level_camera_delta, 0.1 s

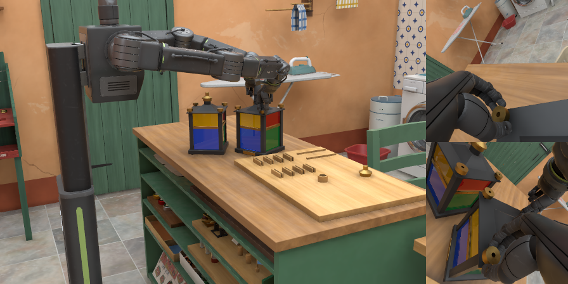R 184 381 1832, 0 100 0, -31 0 95, 21, tips 12 20 105, 20 55 106, 5 54 105, -8 34 55, -18 33 50. L 172 381 2008, 0 100 0, -21 0 -98, 20, tips 12 -21 105, 20 -53 105, 6 -54 105, -8 -34 55, -18 -33 50. Base. Camera 572, -1 26 96, 100 3 0

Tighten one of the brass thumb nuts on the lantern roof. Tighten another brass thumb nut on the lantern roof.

R500499500499548499483t501512497i500497498m500499498r500500498l500500498 L500500501500547501483t501490497i499503499m500503498r500500498l500500498 B500500500
